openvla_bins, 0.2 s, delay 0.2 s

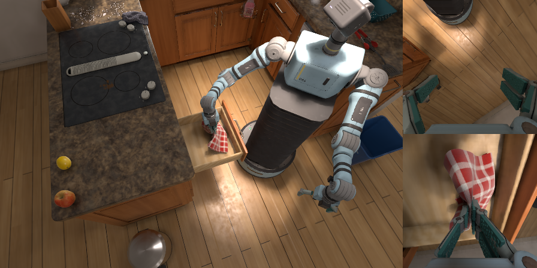R 67 -22 1262, 15 57 81, 96 -29 2, 5. L 500 299 981, 0 44 90, 89 40 -20, 120. Camera 1970, 0 -44 -90

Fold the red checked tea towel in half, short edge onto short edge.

138 120 115 126 132 126 0 128 128 128 128 128 128 255
